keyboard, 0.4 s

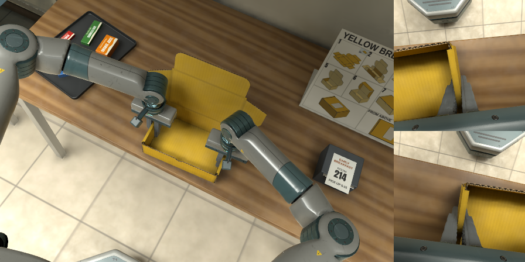R 172 1060 414, -1 100 -1, -92 -1 38, 9. L -49 1061 522, -1 100 -1, -92 -1 40, 9. Base. Camera 1861, 8 89 45, 100 -9 0

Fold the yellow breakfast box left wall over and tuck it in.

R> d17 f2 w38 e2 x9 L> d22 f4 w45 e2 x9
